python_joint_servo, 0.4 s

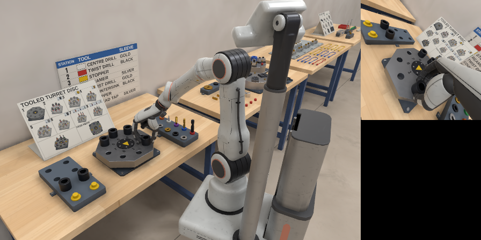R joints 30 2 126 38 39 -91, 528 -147 89, 0 -1 -100, 97 25 -1, 36, tips 21 38 176, 34 95 178, 8 95 177, -14 61 80, -31 59 72. Torso joints 449. Base. Camera -132 803 855, 39 -78 -50, -89 -45 1
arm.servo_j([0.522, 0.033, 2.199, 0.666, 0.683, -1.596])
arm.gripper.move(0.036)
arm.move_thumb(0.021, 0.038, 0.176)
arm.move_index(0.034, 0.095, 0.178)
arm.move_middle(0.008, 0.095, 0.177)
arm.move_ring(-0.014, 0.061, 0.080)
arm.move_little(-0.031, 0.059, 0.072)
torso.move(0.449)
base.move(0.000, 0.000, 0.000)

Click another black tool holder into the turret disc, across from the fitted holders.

arm.servo_j([0.521, 0.066, 2.215, 0.727, 0.650, -1.650])
arm.gripper.move(0.021)
arm.move_thumb(0.025, 0.079, 0.161)
arm.move_index(0.031, 0.074, 0.171)
arm.move_middle(0.008, 0.075, 0.170)
arm.move_ring(-0.015, 0.061, 0.080)
arm.move_little(-0.030, 0.059, 0.072)
torso.move(0.448)
